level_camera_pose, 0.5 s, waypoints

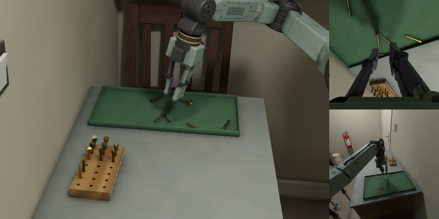R 51 688 1350, -21 98 -4, 83 16 -53, 22. Base. Camera 790, 2 49 87, 100 -4 0
R513672587479598496583516447022 B500500500

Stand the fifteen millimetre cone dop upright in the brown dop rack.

R519672602496600502543503410022
